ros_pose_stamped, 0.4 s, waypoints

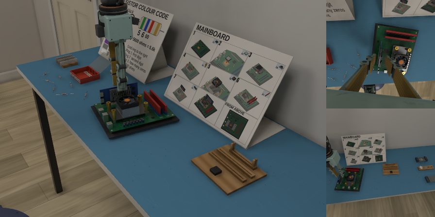R 601 -183 108, -1 -3 -100, -21 -98 3, 40. Camera 75 -1125 632, 52 68 -51, 79 -61 0
pose: {position: {x: 0.6009, y: -0.1831, z: 0.1081}, orientation: {x: 0.994, y: -0.105, z: -0.003, w: 0.015}}
gripper: {position: 0.0399}

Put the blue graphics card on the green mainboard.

pose: {position: {x: 0.5911, y: -0.1959, z: 0.1887}, orientation: {x: 0.994, y: -0.105, z: -0.003, w: 0.009}}
